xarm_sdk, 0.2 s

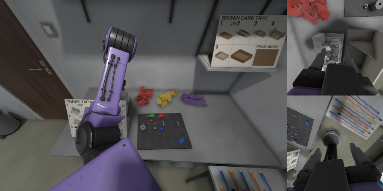R 392 -162 492, 0 0 -100, 0 -100 0, 94. L 310 638 230, 0 1 -100, -74 -68 -1, 59. Base. Head 53 45. Camera 99 65 783, 42 56 -71, 80 -60 0
right.set_servo_cartesian([392.4, -161.9, 492.1, -180.0, 0.0, 0.1])
right.set_gripper_position(850)
left.set_servo_cartesian([309.6, 638.3, 229.5, -179.6, 0.3, -47.4])
left.set_gripper_position(536)
base.move(0.0, 0.0, 0.0)
head.move(53.2, 45.3)

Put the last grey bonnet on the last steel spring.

right.set_servo_cartesian([392.1, -161.3, 492.4, -179.9, -0.1, 0.1])
left.set_servo_cartesian([366.9, 592.1, 223.3, -180.1, -0.2, -26.8])
base.move(0.1, -0.1, 0.0)
